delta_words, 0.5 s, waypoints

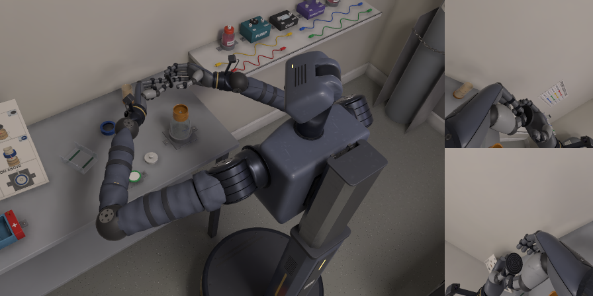R -83 1004 1074, -82 -4 -57, -57 0 82, 61, tips 15 8 125, 21 84 125, 4 84 125, -12 85 122, -28 86 109. L -114 1005 1056, 81 0 58, 58 1 -81, 0, tips 15 -35 124, 17 -52 125, 6 -45 63, -10 -42 56, -22 -42 51. Base. Camera 2063, 6 78 62, 100 -8 0

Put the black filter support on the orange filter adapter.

R left 10 near 8 tipaway 0 close 3t500502500i500498500m500498499r500500500l500500500 L right 0t501489497i502512495m500500500r500500500l500500500 B500500500
